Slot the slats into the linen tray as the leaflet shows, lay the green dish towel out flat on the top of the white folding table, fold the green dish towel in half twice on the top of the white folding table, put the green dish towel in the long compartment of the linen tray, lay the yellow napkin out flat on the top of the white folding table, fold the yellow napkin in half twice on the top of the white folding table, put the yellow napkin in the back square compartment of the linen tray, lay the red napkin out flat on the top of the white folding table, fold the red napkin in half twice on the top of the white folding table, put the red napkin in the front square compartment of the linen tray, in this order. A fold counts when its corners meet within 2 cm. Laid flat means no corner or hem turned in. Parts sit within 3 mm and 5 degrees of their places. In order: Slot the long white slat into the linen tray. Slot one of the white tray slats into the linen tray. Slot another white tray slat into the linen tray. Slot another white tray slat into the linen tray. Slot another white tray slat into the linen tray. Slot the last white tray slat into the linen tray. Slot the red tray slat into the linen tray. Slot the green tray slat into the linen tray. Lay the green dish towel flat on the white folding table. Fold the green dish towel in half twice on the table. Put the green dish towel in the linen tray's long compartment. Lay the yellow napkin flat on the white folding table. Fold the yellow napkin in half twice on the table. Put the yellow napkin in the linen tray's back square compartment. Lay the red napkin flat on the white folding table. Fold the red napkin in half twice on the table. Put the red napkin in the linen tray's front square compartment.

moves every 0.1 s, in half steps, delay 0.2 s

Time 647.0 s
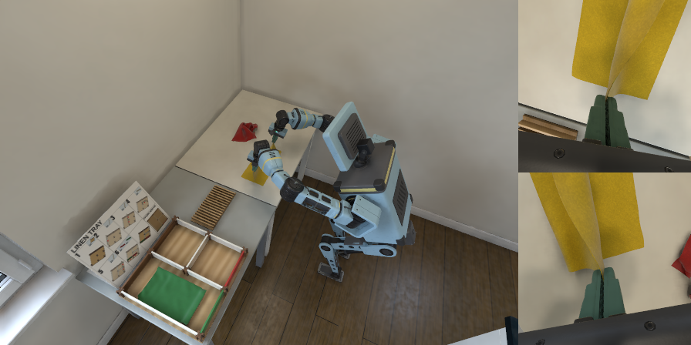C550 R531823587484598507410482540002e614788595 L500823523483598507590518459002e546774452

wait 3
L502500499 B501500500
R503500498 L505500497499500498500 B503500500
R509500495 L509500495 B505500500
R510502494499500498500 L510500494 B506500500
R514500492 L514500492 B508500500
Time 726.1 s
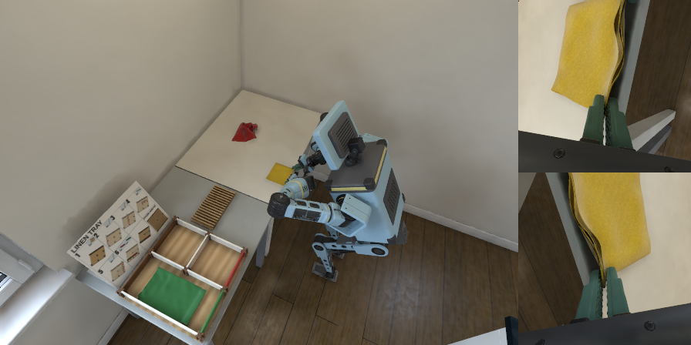C550 R563843546435573519434433533007e617796610 L550844516453571552566567467004e529779432

R502504499499500498500
hold
R500504500 L502502499499500498495
hold
hold
hold
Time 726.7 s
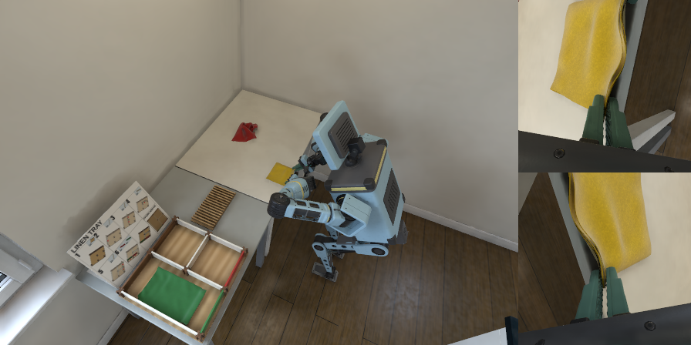C550 R563844545435573519434433533007e617796610 L551844516453571552566567467003e529779432

hold
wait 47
R498486501497500495500 L498486501497500495500
R495468503497500490500 L495468503495500491500
R491454505496500489500 L491452505494500490500
R491446505493500488500e509456504 L490446506493500488500
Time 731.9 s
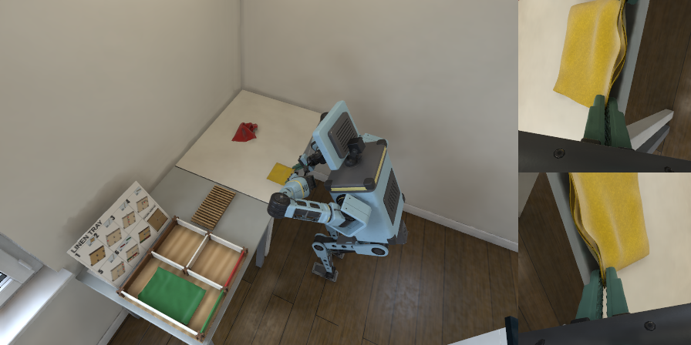C550 R563840546437576518432435534006e618794610 L550841517456574551569565466003e530776431

R488444507493500488500 L491444508493500488500
R482446508493500488500 L486446508493500488500
R476446510495500487500 L478444510496500489500
R470444513496500489500 L471442514497500490500e513468483
R466442517495500491500 L465444516495500491500
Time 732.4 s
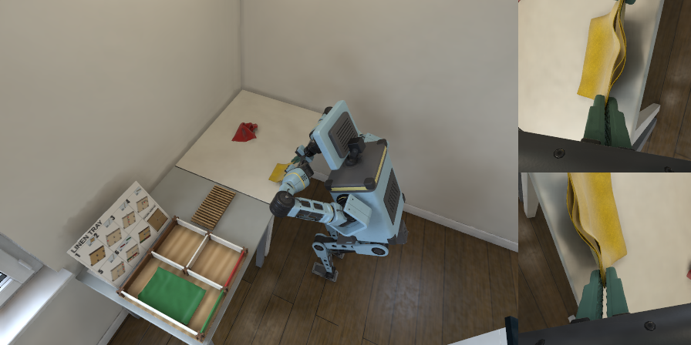C550 R559825548447584513424446537006e619784611 L547826519464581547575554463003e532766425

R464442521495500491500e501470495 L462446518495500491500e506488499
R459446521495500491500 L458446520495500491500
R455450522496500493500 L455452522495500491500e505486509
R451454524498500492500 L451454527497500490500
R450456525497500490500 L447456529497500490500
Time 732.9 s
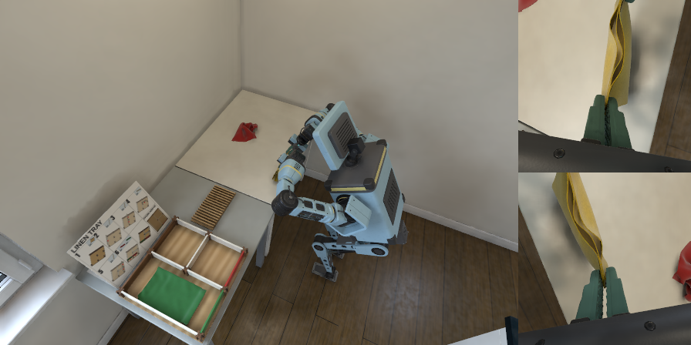C550 R548810553454588509420454539006e618777609 L536811524472586543580546460003e535761425

R446458527495500491500 L444458528496500493500
R445460530496500493500 L444460528496498493500
R445466530497500495500 L444464531497498495500
R443472529498500497500 L441472530498500497500
R441478530e475484468 L439478531498500497500e504498542
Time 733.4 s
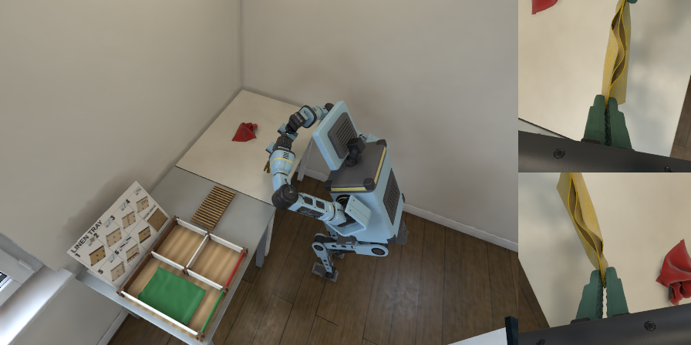C550 R533799560461592505417463540006e612773602 L520799532479589539583538459003e535760433

R441482530499502498500 L438482529
R439484531 L441482530499500498500
R441486530499500498500 L440484528
R451486527 L449486523
R464488518 L463492517500500500500
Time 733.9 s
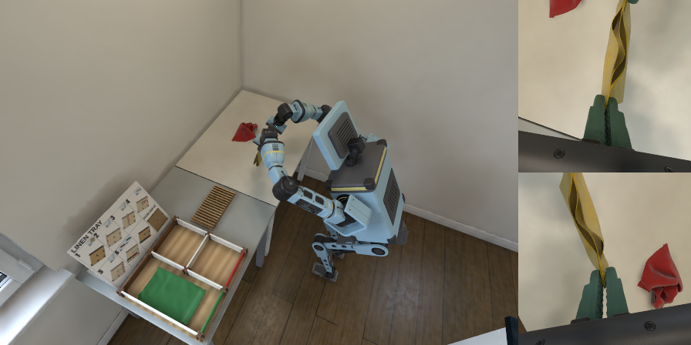C550 R516793569464593504416466541006e604770592 L503794540482591538584535458003e536761447

R481494511 L482496508
hold
R500500500
hold
hold
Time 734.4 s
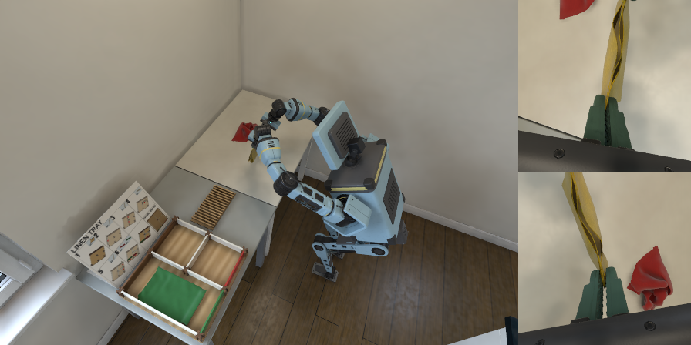C550 R512792571464593504416466541006e601769588 L498793542482591538584535458003e537762452

hold
hold
hold
hold
hold
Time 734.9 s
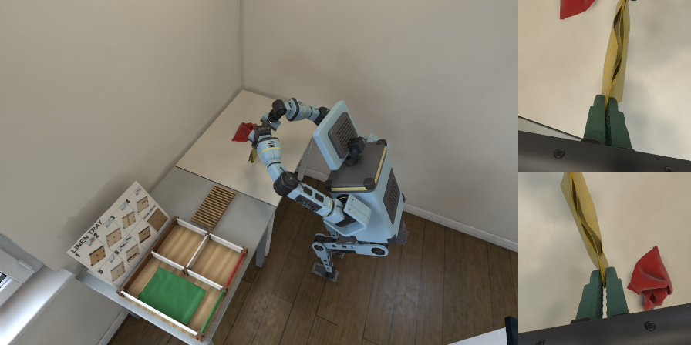C550 R512792571464593504416465541006e601769588 L498793542482591538584535458003e537762452

hold
hold
hold
hold
hold
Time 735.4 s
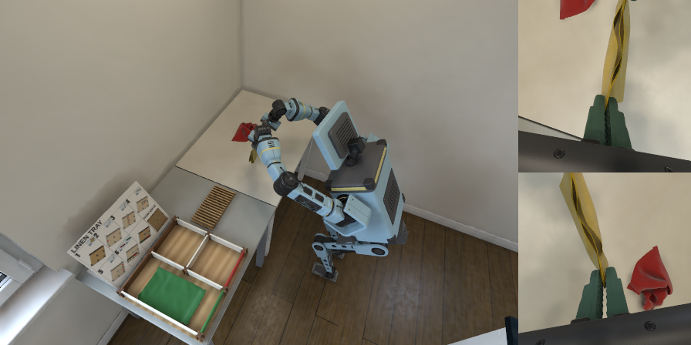C550 R512792571464593504416465541006e601769588 L498793542482591538584535458003e537762452

hold
hold
hold
hold
hold
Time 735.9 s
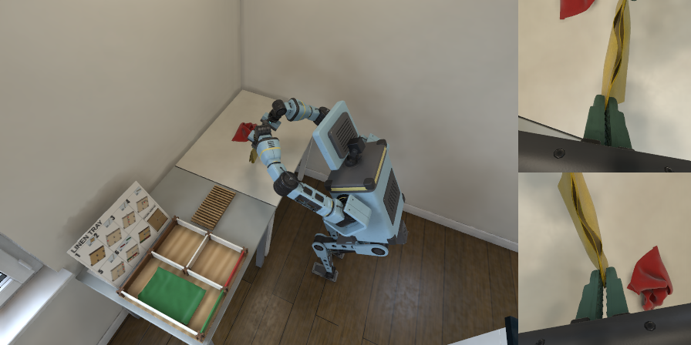C550 R512792571464593504416465541006e601769588 L498793542482591538584535458003e537762452

B501501500
B501503500
B500505500
B500508500
B501510500
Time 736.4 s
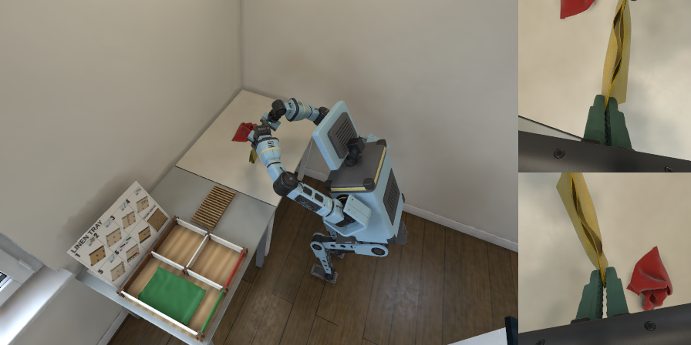C550 R511792570464593504416466541006e600769587 L498793541482591538584535458003e536762451

B502511500
B502513500
B502515500
B501517500
B502519500
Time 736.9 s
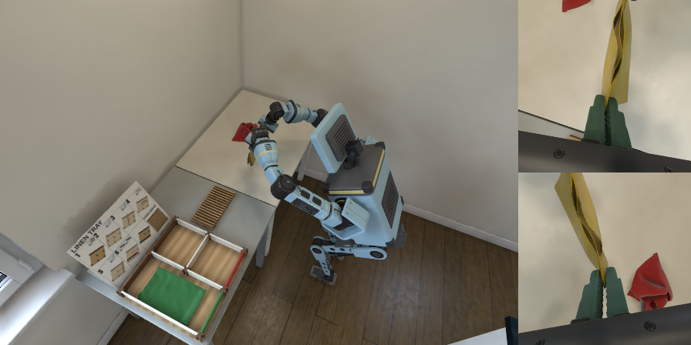C550 R507792565464593504416465541006e596769581 L494793535482591538584535458003e532762445

B502521500
B502523500
B503525500
B503526500
B503527500
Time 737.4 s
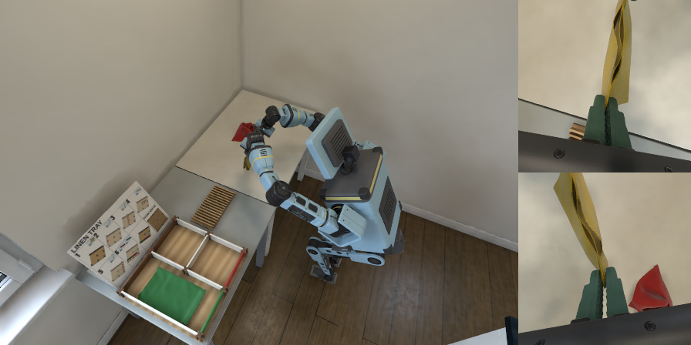C550 R501792554464593504416465541006e590769571 L488792525481591538584535458003e526762435

B503529501
B503530501
B503531500
B504533500
B504534500
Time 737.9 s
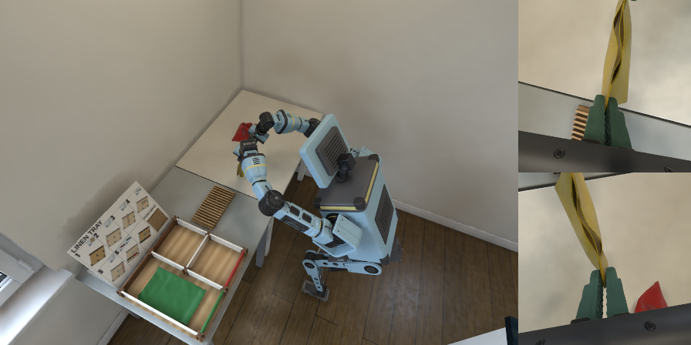C550 R492792540464593504416465541006e581769557 L479793511481591538584535459003e517762421

B504535500
B504536500
B504537500
B504538500
B504538500
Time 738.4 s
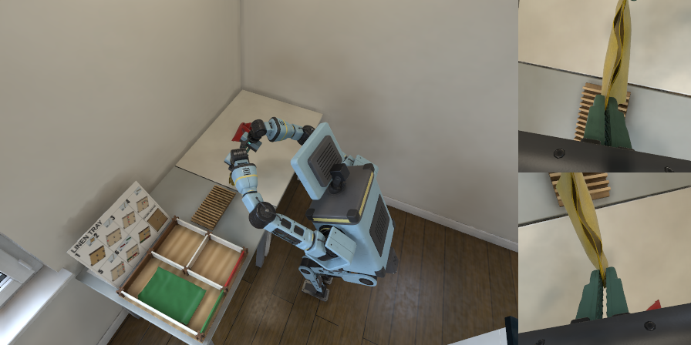C550 R481792524464593504416465541006e570769540 L468793494481591538584535458003e507762404

B504538500
B504539500
B504540500
B504540501
B504540501
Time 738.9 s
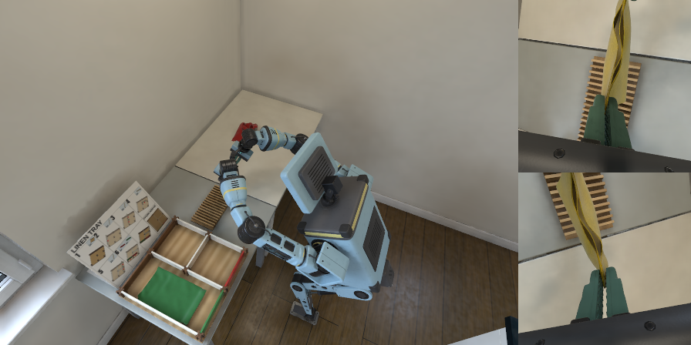C550 R470792505464593504416465541006e559769522 L457793476481591538584535458003e495762386

B504539500
B504539500
B504539500
B505539500
B505539500
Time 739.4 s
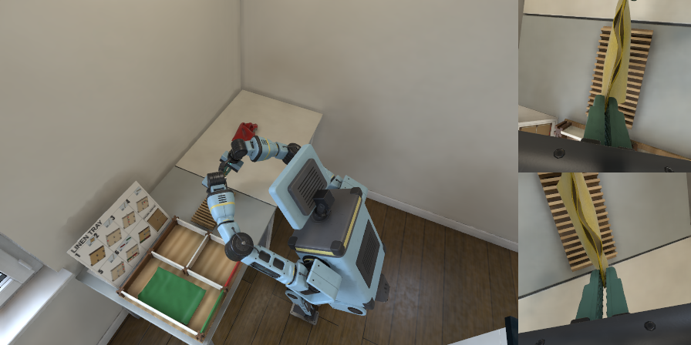C550 R458792486464593504416465541006e547769503 L445793457481591538584535459003e484762367

B504539500
B504538500
B504536500
B504535500
B503535500
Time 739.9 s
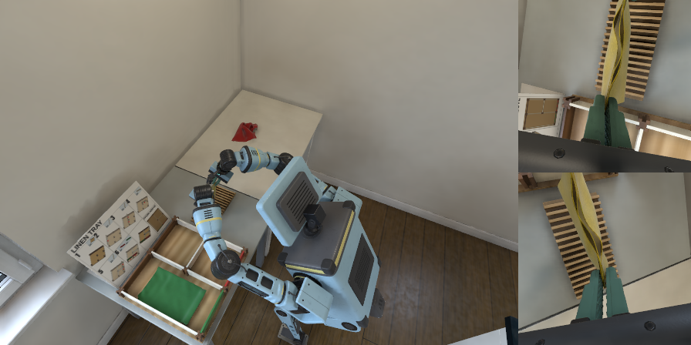C550 R446792468464593504416465541006e536769485 L433792438481591538584535459003e472762349

B503534501
B503533501
B504531500
B504530500
B503529500
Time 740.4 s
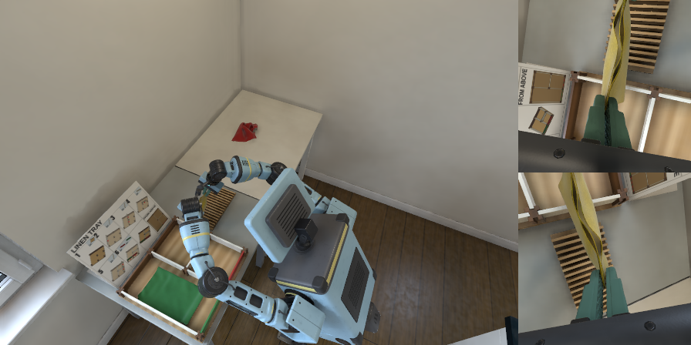C550 R436792452464593504416465541006e526769469 L423792422481591538584535459003e462762333

L500500500 B503527500
B503526500
B502524500
B502522500
B502521500
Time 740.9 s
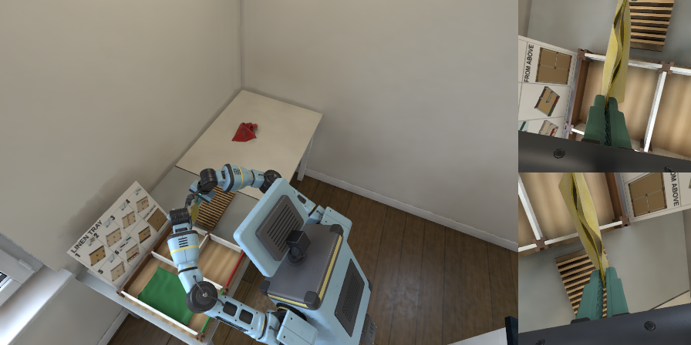C550 R428792439464593504416465541006e518769456 L415793410481591538584535459003e454762320

B502519500
B502517500
B502515500
B501513500
B501511500
